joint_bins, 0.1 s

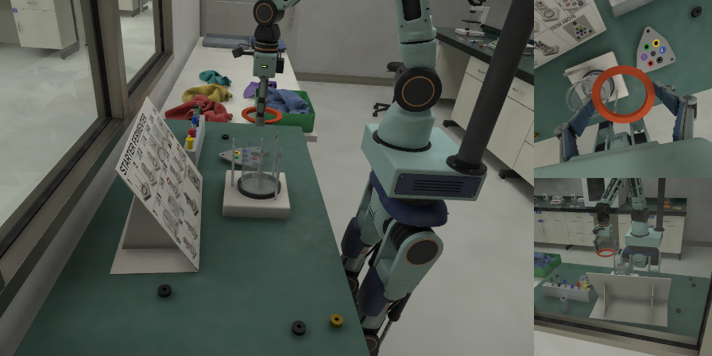R joints 16 14 -7 120 2 46 -19, 396 -151 227, 0 -1 -100, -8 -100 1, 118. Torso joints 458. Base. Camera 451 933 642, -7 -86 -50, -100 4 8

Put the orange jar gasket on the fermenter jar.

120 123 132 131 127 130 141 194 128 128 128 128
